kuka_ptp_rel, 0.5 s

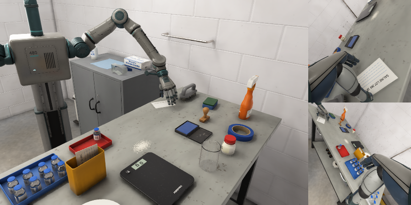R joints 147 72 61 103 -33 -89 13, 490 -249 324, 1 0 -100, 71 70 0, 93, tips 15 -10 122, 21 103 119, 4 105 123, -13 105 119, -28 101 98. L joints 170 52 -44 95 28 -24 -88, 437 584 37, 3 11 -99, -99 13 -1, 93, tips 15 8 122, 21 -102 119, 4 -104 123, -13 -104 119, -28 -101 99. Torso joints 843. Camera 1396 -60 591, -77 45 -45, 50 87 2

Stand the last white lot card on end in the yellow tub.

R: PTP_REL {A1 -0.10, A2 0.00, A3 -0.05, A4 0.23, A5 -0.24, A6 0.27, A7 0.03}
L: PTP_REL {A1 -1.61, A2 0.36, A3 -1.26, A4 -2.22, A5 3.74, A6 -2.71, A7 -3.07}
SET_torso({t1 1.6})
